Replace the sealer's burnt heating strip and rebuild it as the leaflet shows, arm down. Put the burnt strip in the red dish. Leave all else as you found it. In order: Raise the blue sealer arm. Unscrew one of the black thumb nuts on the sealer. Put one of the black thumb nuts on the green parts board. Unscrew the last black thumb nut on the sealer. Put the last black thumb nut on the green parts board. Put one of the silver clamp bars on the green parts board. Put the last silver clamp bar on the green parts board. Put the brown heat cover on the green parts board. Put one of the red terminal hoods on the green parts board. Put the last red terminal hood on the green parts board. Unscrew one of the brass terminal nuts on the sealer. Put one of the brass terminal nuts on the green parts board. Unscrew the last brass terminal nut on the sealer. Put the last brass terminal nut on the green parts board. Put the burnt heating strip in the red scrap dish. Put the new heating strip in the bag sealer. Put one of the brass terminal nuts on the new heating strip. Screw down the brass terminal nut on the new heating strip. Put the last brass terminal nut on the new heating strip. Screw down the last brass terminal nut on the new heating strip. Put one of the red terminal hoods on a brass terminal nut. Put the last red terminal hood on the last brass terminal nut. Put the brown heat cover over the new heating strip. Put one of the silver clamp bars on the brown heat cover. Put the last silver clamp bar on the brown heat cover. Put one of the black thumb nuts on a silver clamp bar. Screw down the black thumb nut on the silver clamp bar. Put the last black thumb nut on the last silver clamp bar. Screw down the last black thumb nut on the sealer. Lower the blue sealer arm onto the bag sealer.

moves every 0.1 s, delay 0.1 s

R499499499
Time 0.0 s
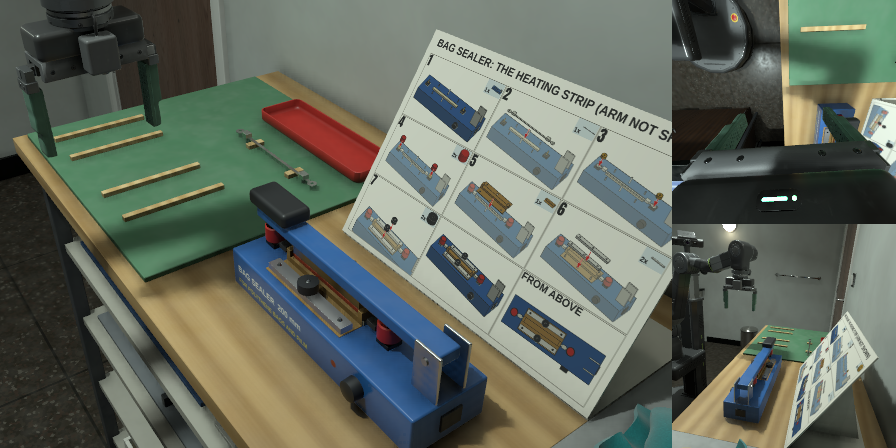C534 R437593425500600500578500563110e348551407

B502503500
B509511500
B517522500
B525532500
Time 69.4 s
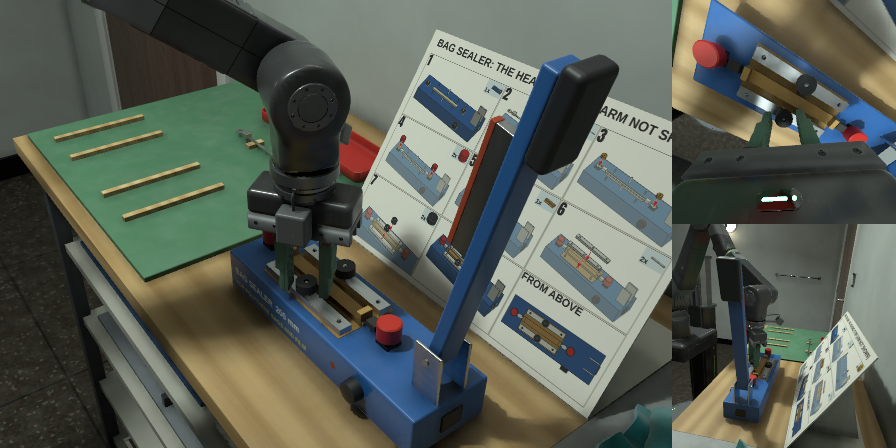C534 R493628403500600500587501451034e423508400

R499499500500538500500
R499499500500525500500
R499499500500512500500
R500500499500504500500
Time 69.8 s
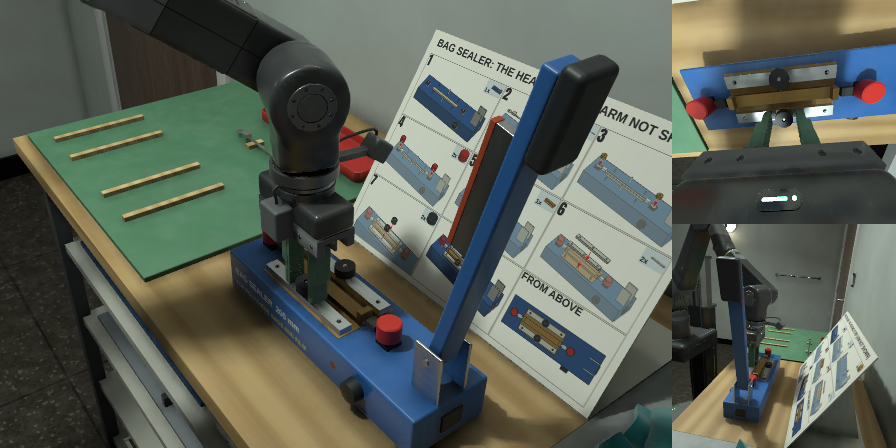C534 R493628403500600501553501415034e423508400

hold
hold
R499499500500499500466
hold
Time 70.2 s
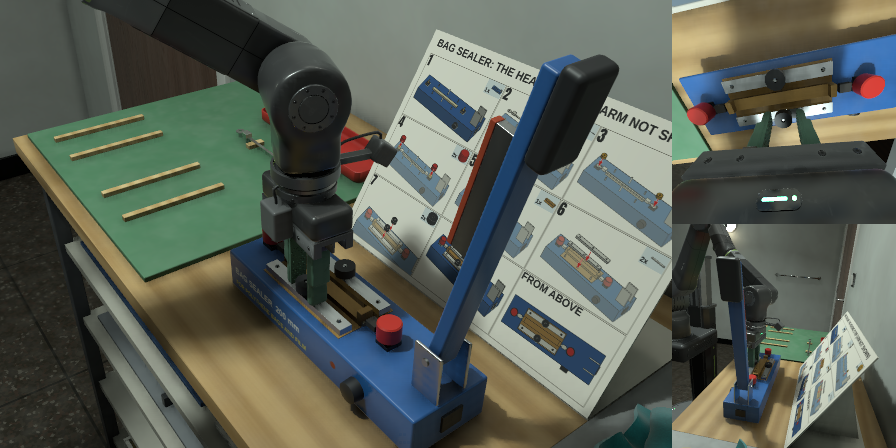C534 R493628403499600501552501415034e423508400

hold
hold
hold
hold
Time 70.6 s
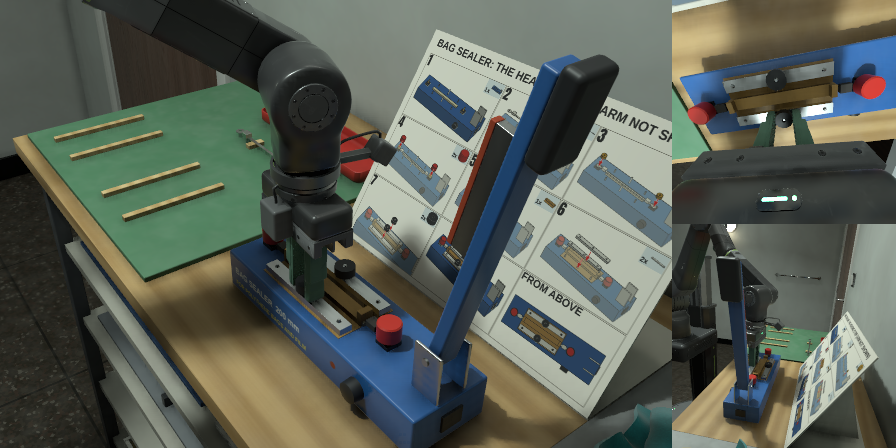C534 R493628403499600501553501415023e423508400

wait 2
R499498499
R499497499500499499500
R499497499500491499500
R499497500500480500500
R499497499500465500500
R499497499500454499500
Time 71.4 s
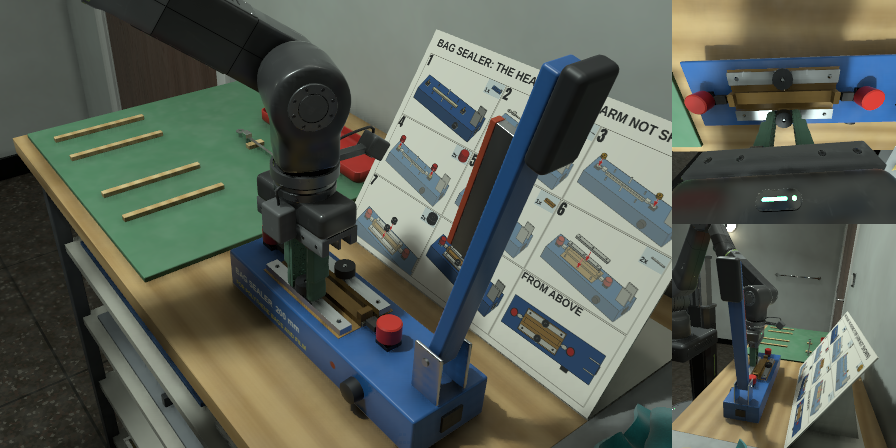C534 R493628403500600500575501434023e423508400

R499497499500449499500
R499497499500448500500
R499497499500448500500
R499497499500448499500
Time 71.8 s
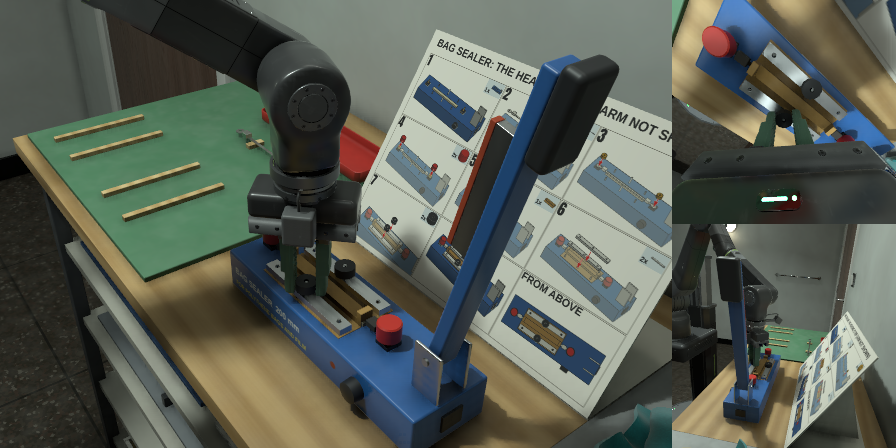C534 R493628403500600500600500504023e423508400

R499497499500448500500
R499497499500448500500
R499497499500448500500
R499497499500448500500
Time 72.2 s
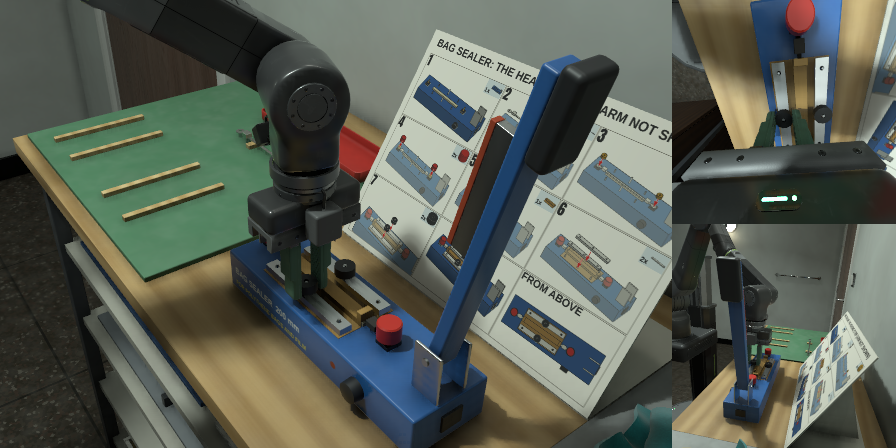C534 R493628403500600500569500572023e423508400

R499497499500448500500
R499497499500448500500
R499497499501448500500
R499497500501447500500
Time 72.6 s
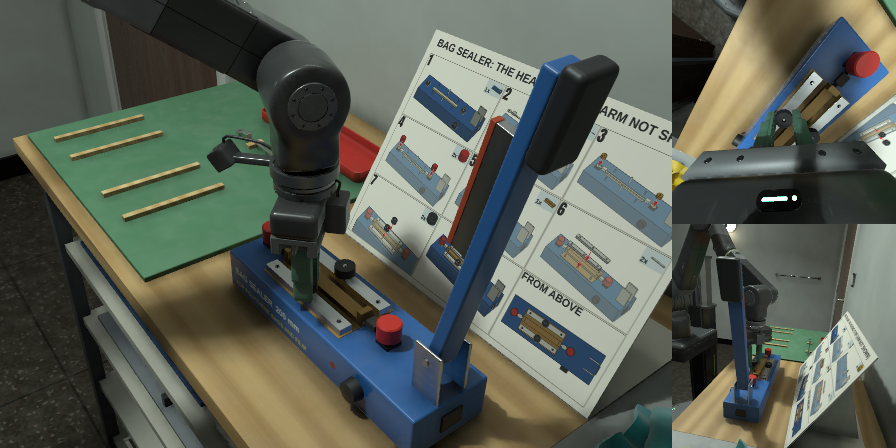C534 R493628403500600500499500600023e423508400

R499497500500447499500
R499497500500448499500
R499497500500448500500
R499498499500448500500
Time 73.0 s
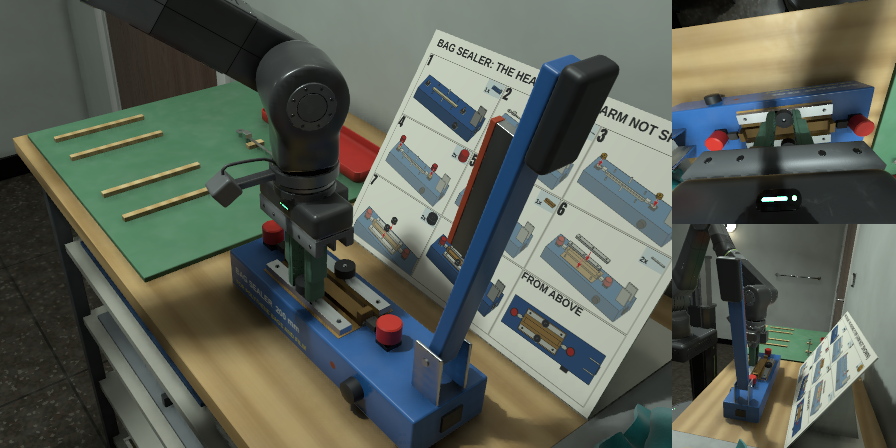C534 R493628403500600500429500571023e423508400

R499498499501448500500
R499498499500448500500
R499498500500448500500
R499498500500448500500
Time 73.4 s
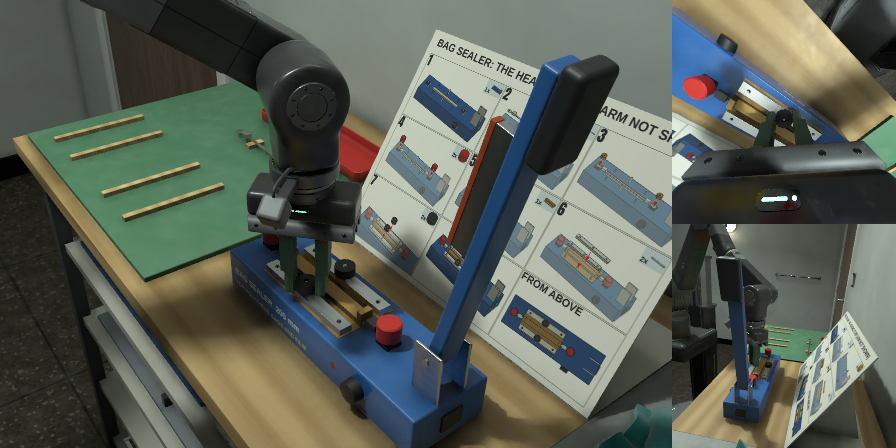C534 R493628403500600500400500501023e423508400

R499498500500448500500
R499499499500448500500
R499500499501448500500
R499500499501448500500
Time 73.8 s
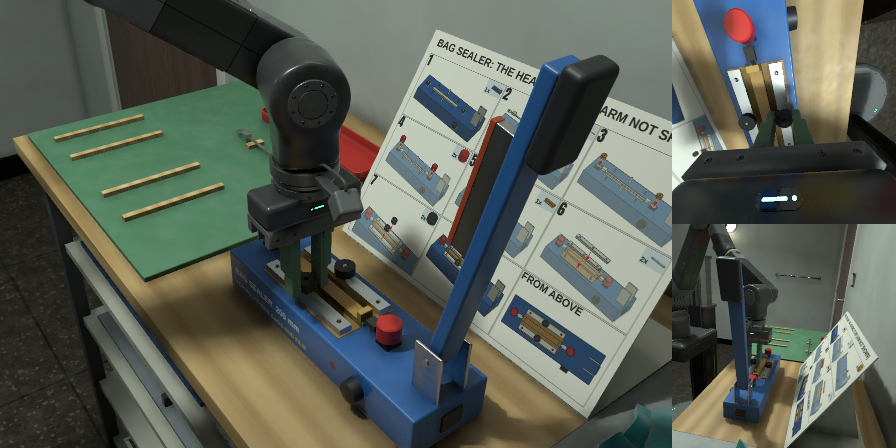C534 R493628403500600500428500431023e423508400

R500499500500448499500
R499499500500450499500
R499499500500462500500
R499499499500475500500
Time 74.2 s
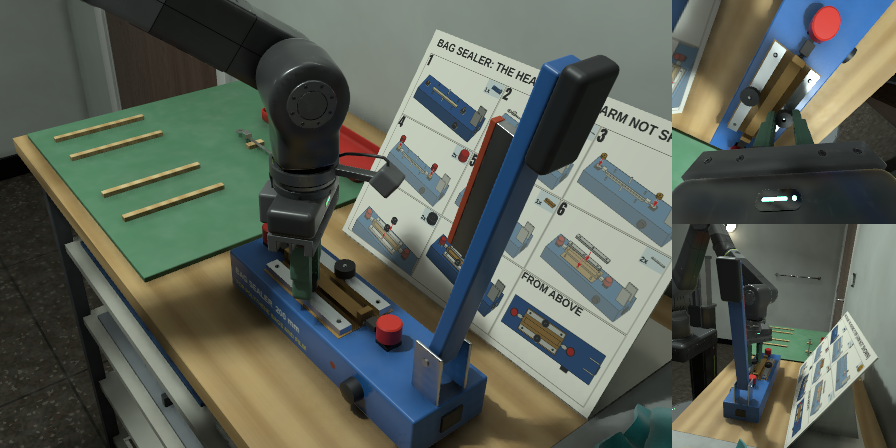C534 R493627403500600500488500401023e423508400

R499500499500486500500
R499500500500493500500
R499499500500497500500
hold
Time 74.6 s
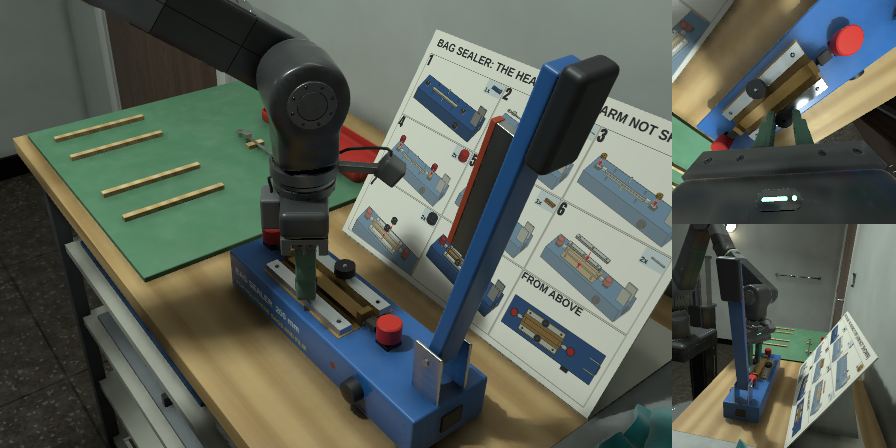C534 R493628403500600500502500400023e423508400

hold
hold
R500496500
R500492499
R499489499
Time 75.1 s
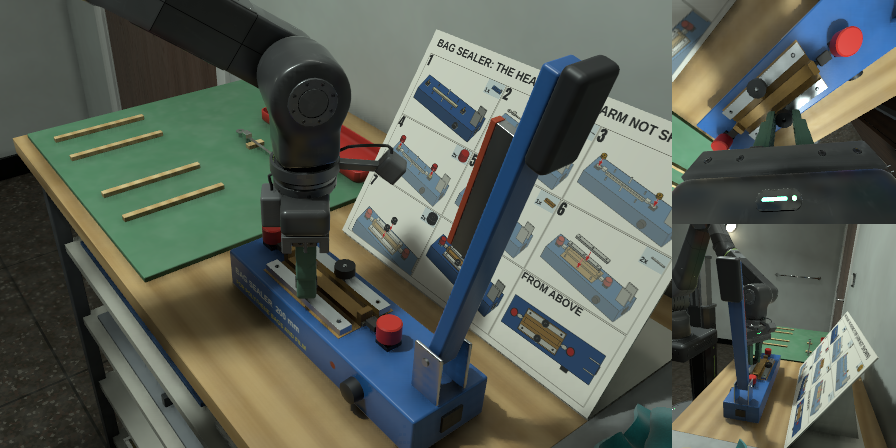C534 R493626403500600500502500400023e422507400

R498488500
R497484501500502500500
R496481502500504500500
R493486505500509500500
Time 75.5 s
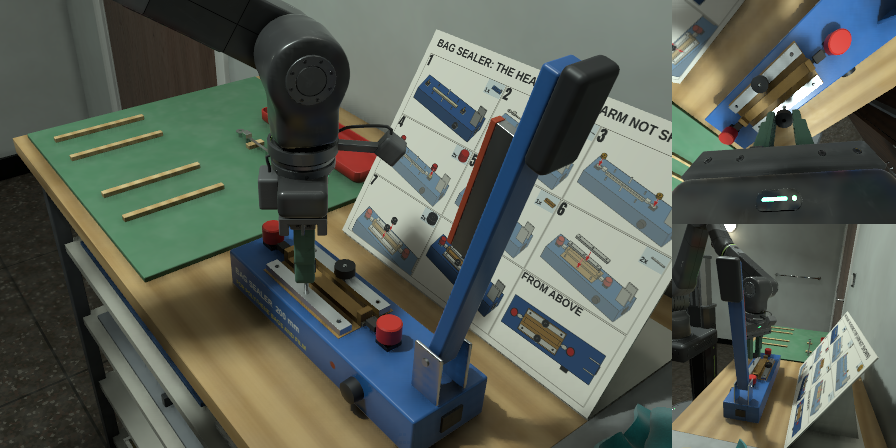C534 R492620404500600500500500400023e418505399

R490494507500514500500
R488500509500517500500
R487501509500518500500
R487502510500518500500
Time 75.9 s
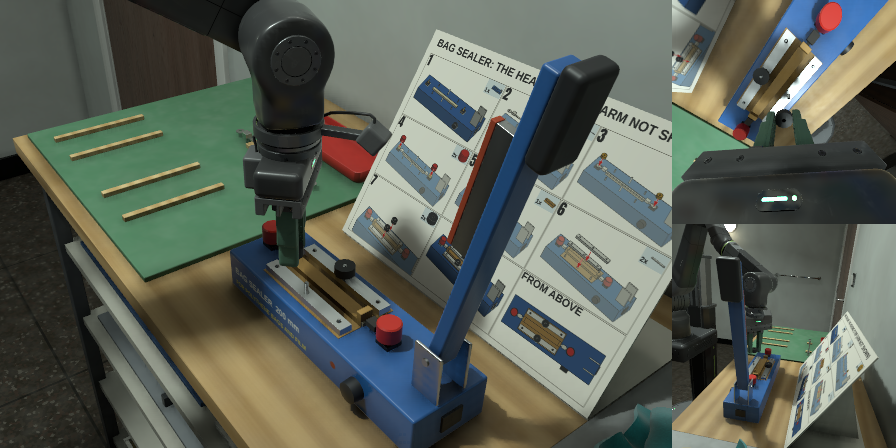C534 R488619407500600500476500403023e415503401

R487502510501518500500
R487502510501518500500
R486502509500519500500
R486502509500519500500
